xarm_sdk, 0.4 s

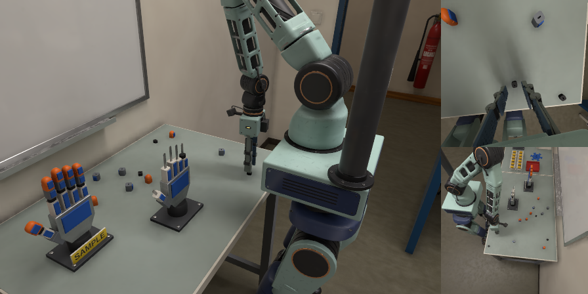R 260 -145 47, -1 1 -100, 16 -99 -1, 38. Base. Camera -124 759 644, 42 -77 -48, -87 -49 1
arm.set_servo_cartesian([260.0, -145.3, 47.4, -179.6, 0.5, 8.9])
arm.set_gripper_position(237)
base.move(0.0, 0.0, 0.0)

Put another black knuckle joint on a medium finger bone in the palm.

arm.set_servo_cartesian([261.1, -145.5, 43.9, -179.8, 0.2, 8.8])
base.move(-0.1, 0.2, 0.0)
